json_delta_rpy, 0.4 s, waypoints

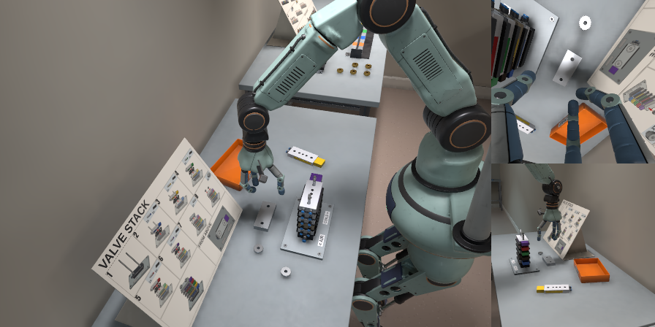R 440 162 137, 0 0 -100, 100 -1 0, 49, tips 0 -71 147, 12 7 147, -12 7 147. Base. Camera 208 827 887, 27 -68 -68, -95 -31 -6

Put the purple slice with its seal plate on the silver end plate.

{"arm": {"position": {"x": -70.5, "y": -4.3, "z": 61.7}, "rotation": {"roll": -0.1, "pitch": 0.3, "yaw": 0.0}, "index": {"index_x": -0.3, "index_y": -0.4, "index_z": -0.1}, "middle": {"middle_x": 0.4, "middle_y": 0.2, "middle_z": -0.6}}}
